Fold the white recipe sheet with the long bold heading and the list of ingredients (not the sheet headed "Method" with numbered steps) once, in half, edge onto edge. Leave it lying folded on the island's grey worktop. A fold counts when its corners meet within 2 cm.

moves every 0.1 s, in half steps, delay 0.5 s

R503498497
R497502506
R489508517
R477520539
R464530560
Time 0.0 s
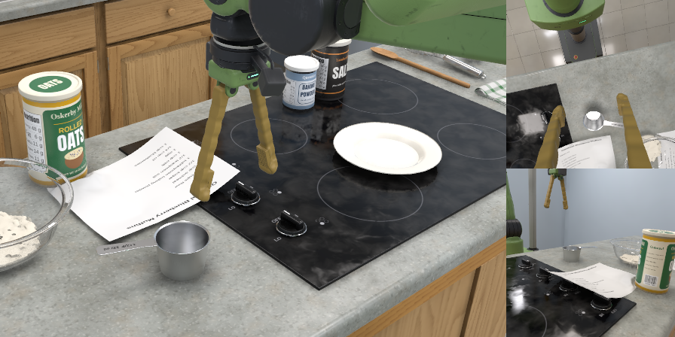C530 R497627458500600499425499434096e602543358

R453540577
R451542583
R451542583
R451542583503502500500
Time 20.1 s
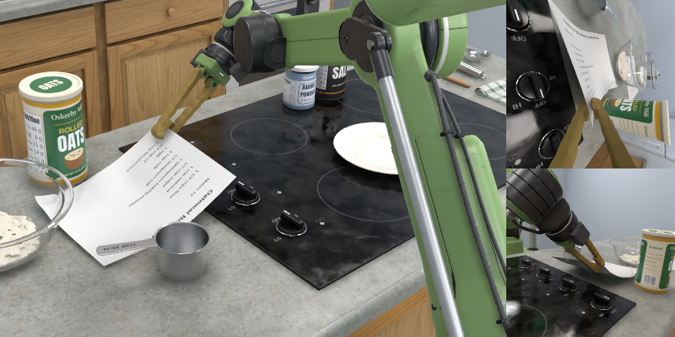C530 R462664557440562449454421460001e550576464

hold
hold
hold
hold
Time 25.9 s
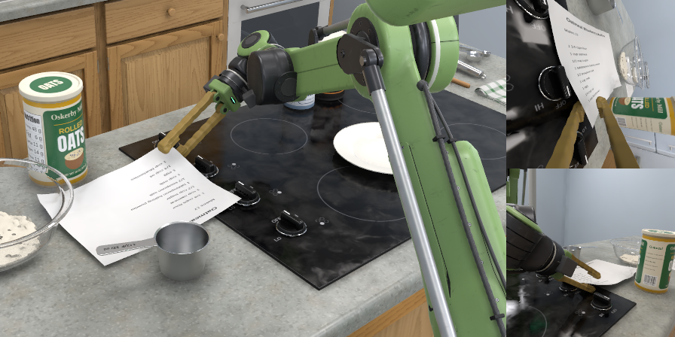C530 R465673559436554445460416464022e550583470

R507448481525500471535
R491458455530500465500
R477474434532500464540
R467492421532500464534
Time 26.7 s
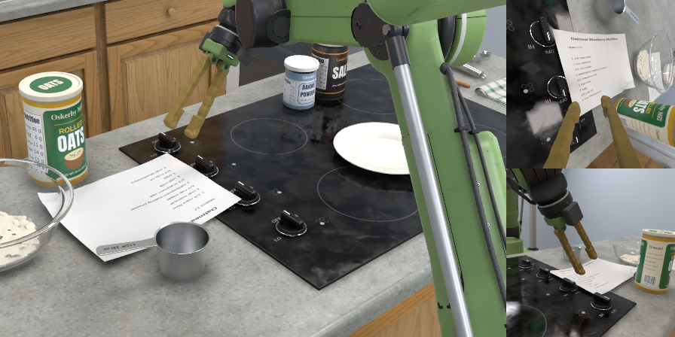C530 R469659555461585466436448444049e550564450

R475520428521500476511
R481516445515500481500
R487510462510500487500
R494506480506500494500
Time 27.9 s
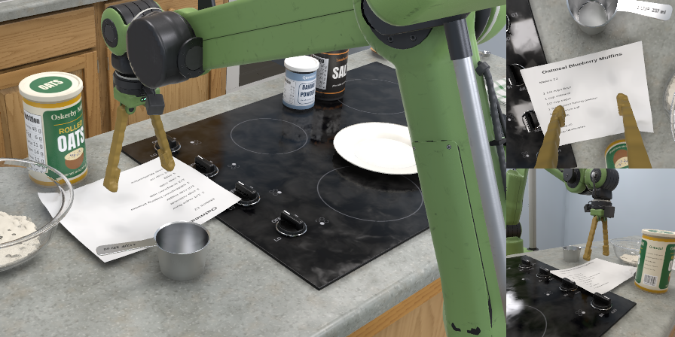C530 R457666524500600501425500434096e545550420

R454512528512500514500
R454512528513500512463
R454512528513498512500
R454512528512498511500
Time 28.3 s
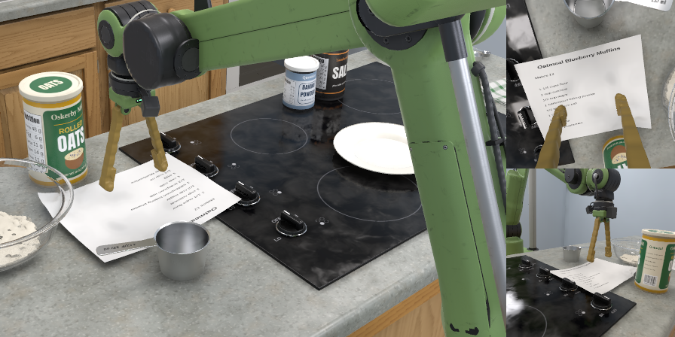C530 R454667526497600503425500434086e544551421

R461522523509500508500
R469532518506500506500
R483530512
R494522503
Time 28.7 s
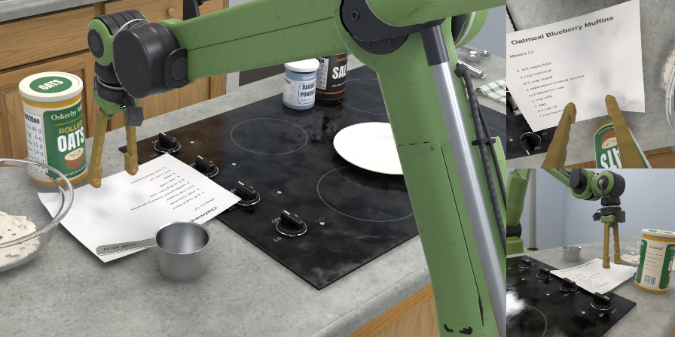C530 R443670532488599512425499434051e541553423

R499516499
R501514499500500500511
R499508496
R493512493500500500521
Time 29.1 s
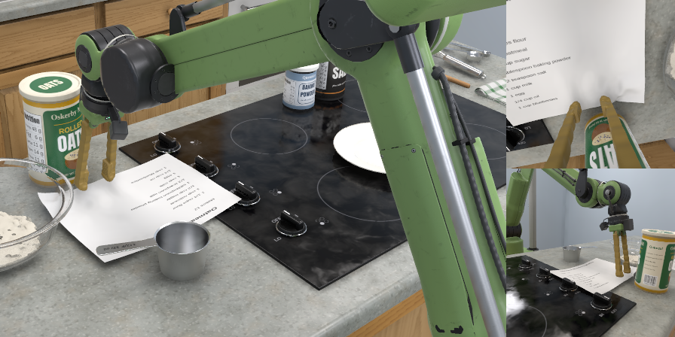C530 R435677538483597517425499434036e536556427

R490512490
R488512489499500501529
R487514490
R489514492499500501526
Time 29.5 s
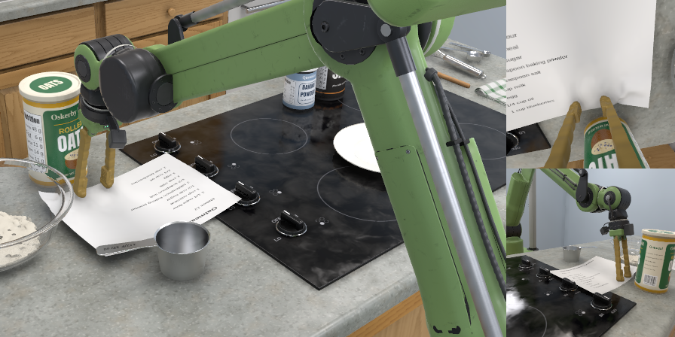C530 R435679538483597518425499434037e534558429

R490514493
R491512495499500501519
R491512492
R490512493
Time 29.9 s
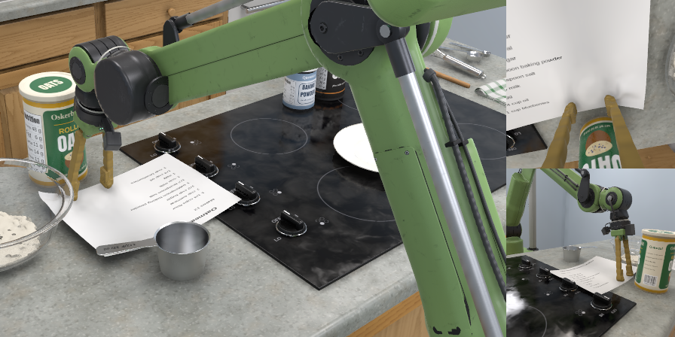C530 R432680536483597518425499434063e533558428

R494512494
R494510494
R496502496
R501488499
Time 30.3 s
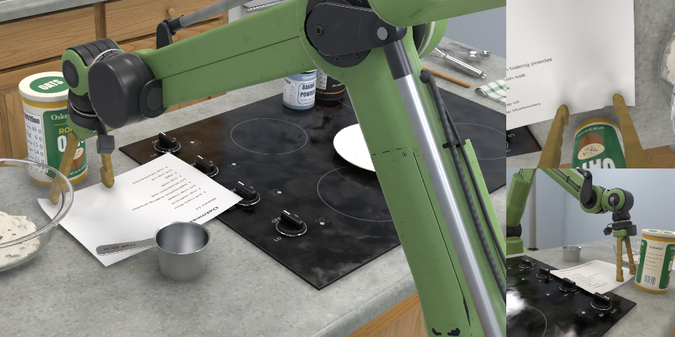C530 R430680534483597518425499434086e533558428

R515470495497500500500
R534454494496500496505
R558454489493500493500
R578462486490500487500
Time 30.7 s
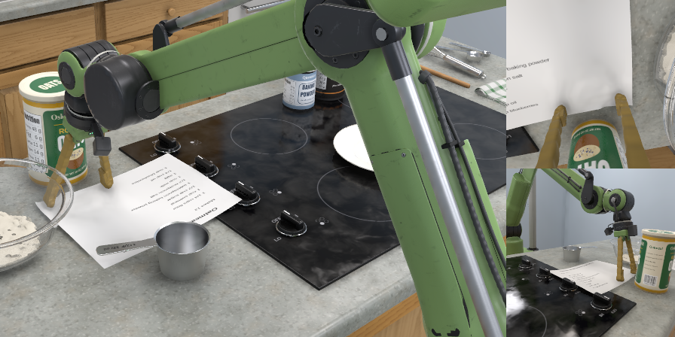C530 R429680533483597518425499434091e532558428

R586474474486498483500
R581488464483498483500
R569494466486498486500
R549496472488498489500
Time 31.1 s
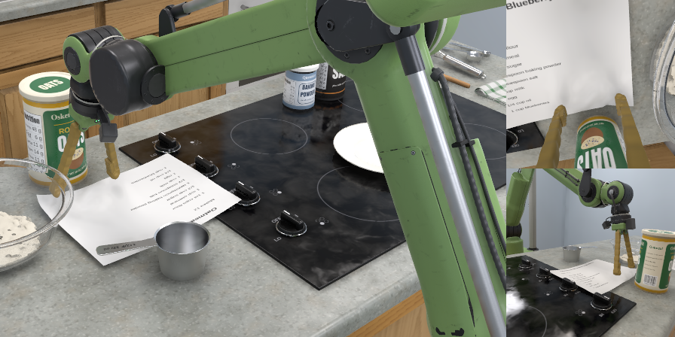C530 R436673532486598514425499434090e537555425

R525498483
R511500494497500497500
hold
hold
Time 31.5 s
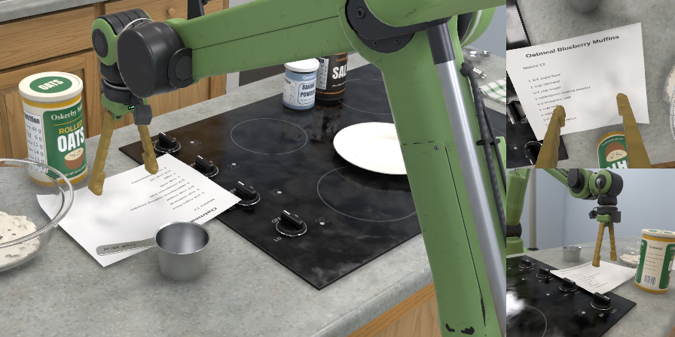C530 R452670527496600504426500433095e542552423

R499508504
R497520506
R497530509500502500500
R499534507
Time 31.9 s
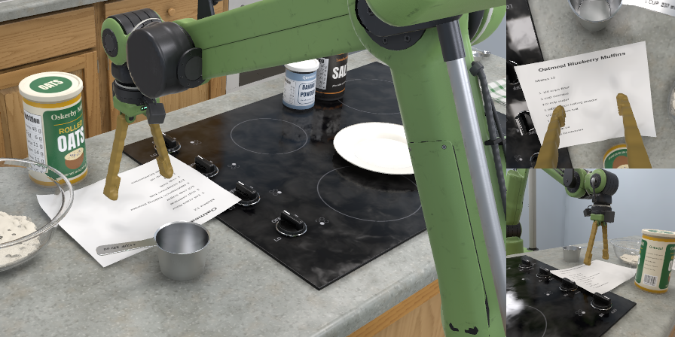C530 R457670524500600500426500432095e544551421

R499532504
R499528501
R501518499
R501510499500500500460
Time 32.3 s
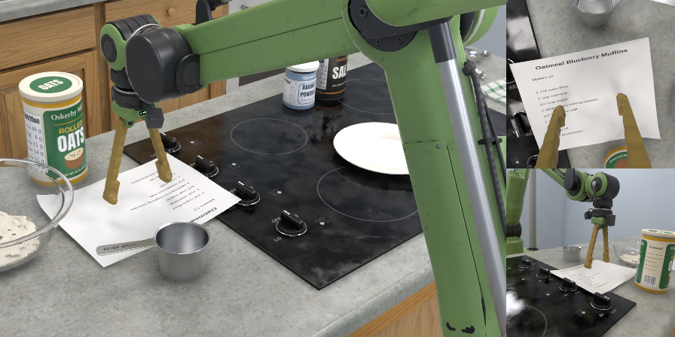C530 R456673525500600500426500432095e543552423

R501502499500500500490
R501500499500500500490
R501498499501500499490
R501498499501500499490
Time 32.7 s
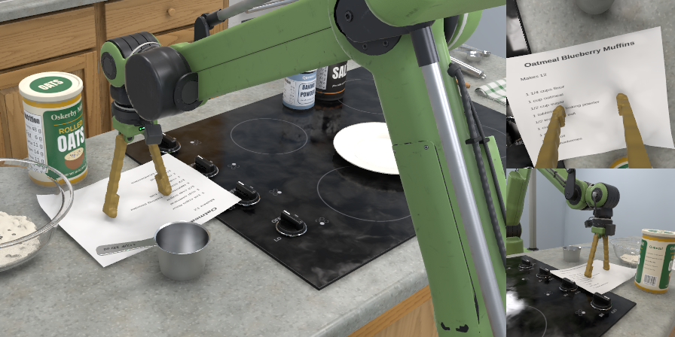C530 R456681526500600500426500433095e540554426

R500498500500500500490
R503498500500500500490
R503498500501500499490
R501498499501500499490
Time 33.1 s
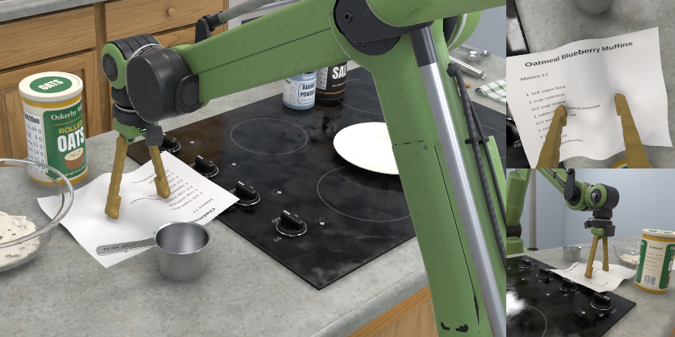C530 R456681526500600500426500433086e540555427

R501500499500500500490
R501500499500500500490
R501500499501500499490
R501500499501500499490
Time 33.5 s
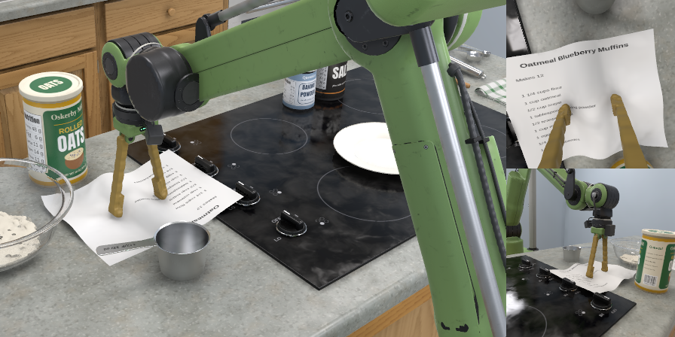C530 R456680526500600500426500433072e540555427

R501502499500500500490
R500502500500500500490
R500502500501500499490
R501502499501500499490
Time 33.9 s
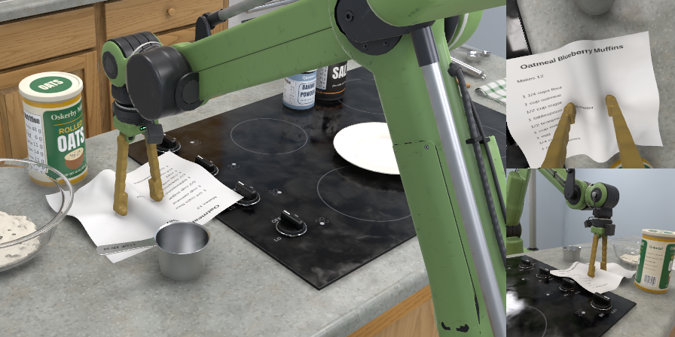C530 R456680526500600500426500433053e540555426

R503494500500500500490
R503484500500500500490
R501462499500500500490
R500442497500500500490
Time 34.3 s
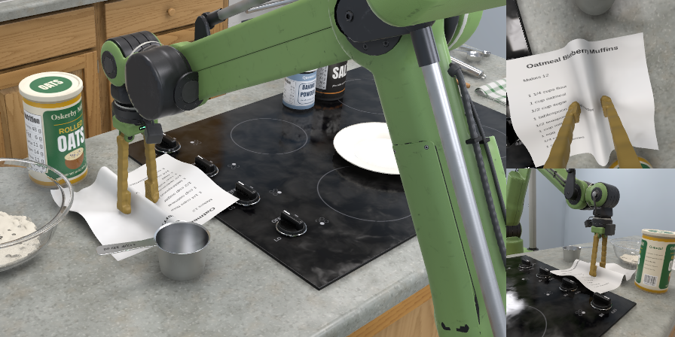C530 R456680526500600500426500433034e540555426

R503426497500500500492
R501414499501500501495
R501408499
R503412497
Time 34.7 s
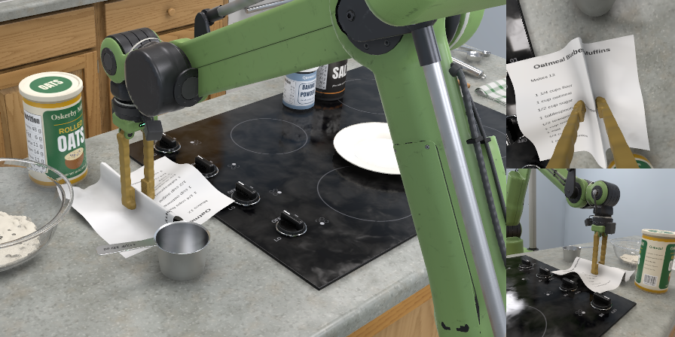C530 R456678526500600500426500433018e540554426

R501432499
R501456499
R501480499
R501492499
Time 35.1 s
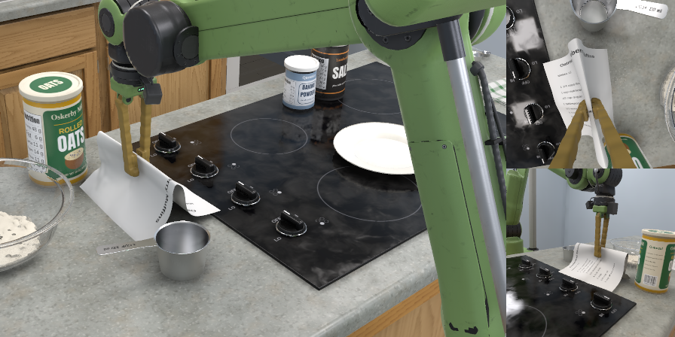C530 R456661526500600500426500433001e544551421

hold
R501498499
hold
hold
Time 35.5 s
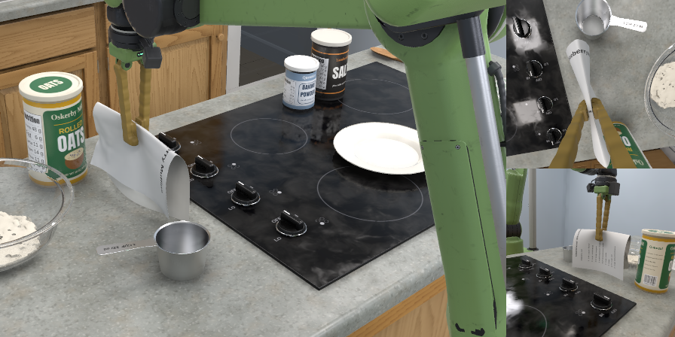C530 R456648526500600500426500433001e547549418

hold
R503498497
hold
hold
hold
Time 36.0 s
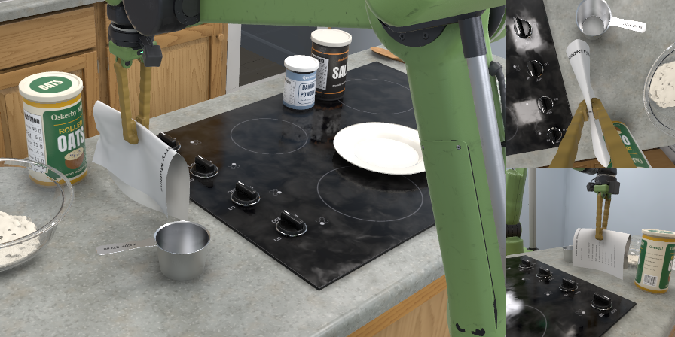C530 R456648526499600500426500433001e547549418

R507496504
R514496511500500500513
R523496517
R526496519500500500527
R524498518
R520502514
